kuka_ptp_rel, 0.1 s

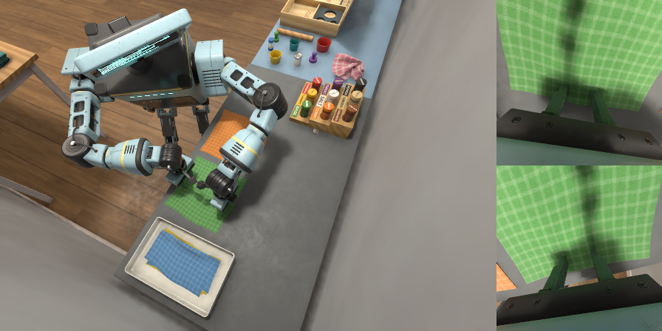R joints 121 -1 -90 84 88 -89 30, 462 90 13, 0 0 -100, 83 -56 0, 44. L joints -40 141 60 90 105 -72 -80, 574 254 13, 0 0 -100, -83 56 0, 44. Torso joints 325. Base. Camera 876 347 927, -45 0 -89, 9 100 -4

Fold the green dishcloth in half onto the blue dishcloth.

R: PTP_REL {A1 0.08, A2 0.02, A3 0.11, A4 0.10, A5 0.05, A6 -0.11, A7 0.07}
L: PTP_REL {A1 0.14, A2 -0.05, A3 0.02, A4 0.11, A5 0.04, A6 -0.10, A7 0.05}
